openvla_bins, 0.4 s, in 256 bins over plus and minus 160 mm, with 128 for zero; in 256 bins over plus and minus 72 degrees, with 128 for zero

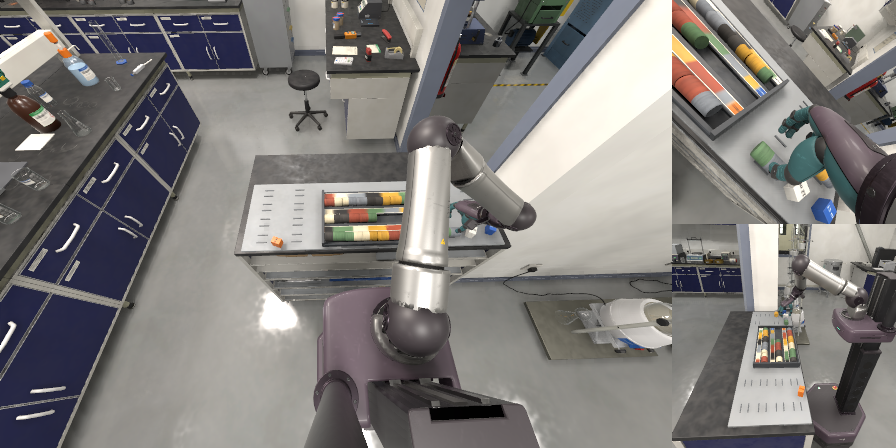R 431 -4 824, -1 51 86, -29 -82 49, 49, tips 15 15 124, 24 79 125, 7 79 125, -10 40 66, -21 39 60. Base. Camera 797, 0 -51 -86

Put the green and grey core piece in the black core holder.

142 134 134 128 137 143 130 128 128 128 128 128 128 128 128 128 128 128 128 128 128 128 128 128 128
